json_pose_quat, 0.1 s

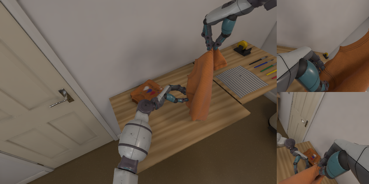R 647 48 1384, 0 1 -100, 83 56 0, 0, tips 20 48 154, 31 63 155, 6 60 152. L 675 118 1067, -42 -87 -26, -90 43 0, 34, tips 21 -31 153, 30 -85 155, 6 -86 155. Base. Camera 264 429 1734, 64 -9 -77, -32 -93 -16
{"right": {"position": [0.647, 0.048, 1.384], "rotation": [0.002, -0.468, -0.884, -0.003], "gripper": 0.000, "thumb": [0.020, 0.048, 0.154], "index": [0.031, 0.063, 0.155], "middle": [0.006, 0.060, 0.152]}, "left": {"position": [0.675, 0.118, 1.067], "rotation": [0.515, 0.422, -0.672, 0.325], "gripper": 0.034, "thumb": [0.021, -0.031, 0.153], "index": [0.030, -0.085, 0.155], "middle": [0.006, -0.086, 0.155]}, "base": [0.000, 0.000, 0.000]}

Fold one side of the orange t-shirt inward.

{"right": {"thumb": [0.026, 0.088, 0.135], "index": [0.028, 0.036, 0.142], "middle": [0.007, 0.051, 0.149]}, "left": {"gripper": 0.025, "thumb": [0.021, -0.035, 0.153], "index": [0.030, -0.080, 0.155], "middle": [0.006, -0.080, 0.155]}}
